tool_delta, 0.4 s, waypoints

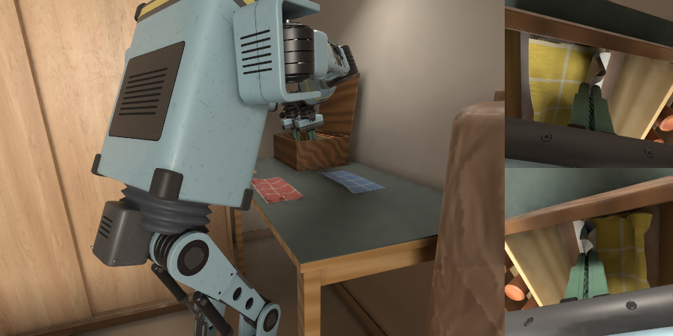R 256 198 1153, 19 98 5, -95 19 -23, 2. L 212 202 1311, 19 98 5, 95 -20 23, 3. Base. Camera 1073, -1 24 97, 100 6 0

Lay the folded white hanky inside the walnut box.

R500521513489500500498 L500481511512500500503 B500500500
